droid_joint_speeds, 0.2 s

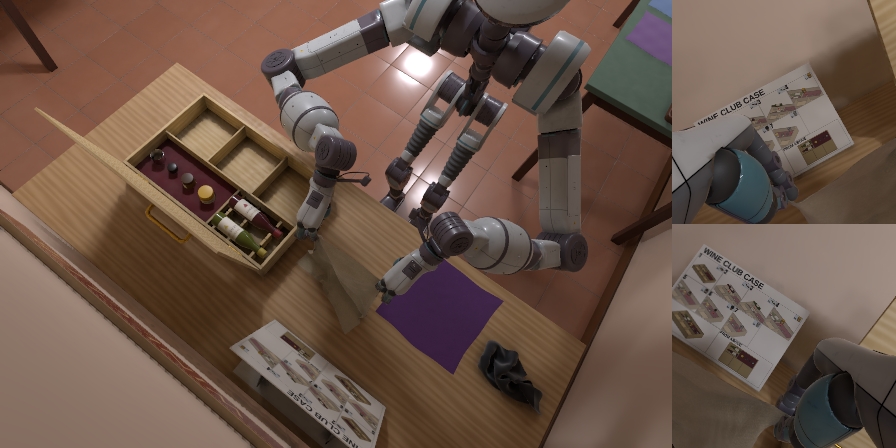R joints 82 39 -55 113 36 -83 55, 765 -94 1049, 14 6 -99, 99 7 14, 0, tips 20 51 153, 30 63 155, 6 61 152. L joints 71 41 -39 113 38 -82 46, 768 155 1051, 14 -14 -98, -99 5 -14, 0, tips 18 -62 149, 31 -62 155, 3 -61 154. Torso joints 479. Base. Camera 1156 166 2197, -36 -18 -91, -59 80 8

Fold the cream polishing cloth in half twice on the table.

[-0.19, 0.11, -0.03, 0.25, -0.22, 0.06, 0.14, 1.00, 0.000, 0.000, 0.000, 0.000, 0.000, 0.000, 0.000, 0.000, 0.000, -0.22, 0.08, 0.00, 0.23, -0.18, 0.05, 0.16, 1.00, 0.000, 0.000, 0.000, 0.000, 0.000, 0.000, 0.000, 0.000, 0.000, 0.000, 0.000, 0.000, 0.00]
